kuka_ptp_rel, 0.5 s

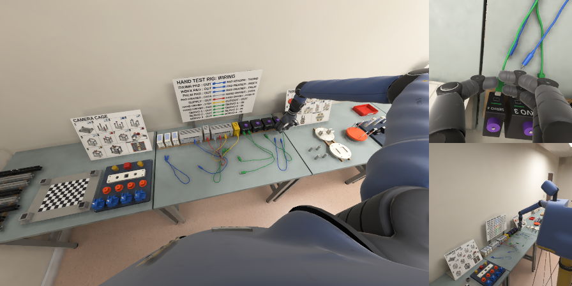R joints 86 60 -119 72 -57 8 9, 763 -688 53, 2 1 -100, -10 99 1, 3, tips 0 -15 159, 15 5 157, -15 14 161. Torso joints 866. Base. Head -12 52. Camera 131 -26 875, 60 -12 -79, -21 -98 -1

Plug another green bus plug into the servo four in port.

PTP_REL {A1 -1.01, A2 -1.74, A3 0.21, A4 -2.89, A5 0.45, A6 1.09, A7 -0.61}
GRIP(0.0)
